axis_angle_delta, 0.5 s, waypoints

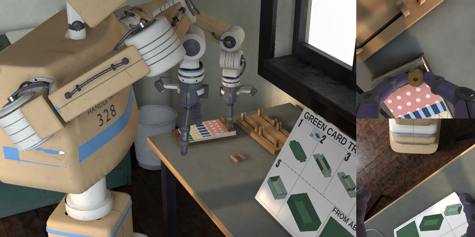R 283 22 313, 0 0 -100, 0 100 0, 126, tips 0 -74 146, 0 74 147. L 279 582 51, 0 0 -100, 12 -99 0, 18, tips 0 18 146, 0 -17 147. Base. Camera 588 -1194 1015, -24 85 -46, 97 26 -2

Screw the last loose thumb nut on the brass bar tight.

right position: 0.0 0.0 0.0; rotation: 0.64 -0.77 -0.01 0.1
left position: -0.1 0.1 0.1; rotation: -0.01 0.00 1.00 9.6; gripper: 2.3; thumb: 0.0 0.4 0.0; index: 0.0 -0.3 0.0
base: 0.0 0.0 0.0
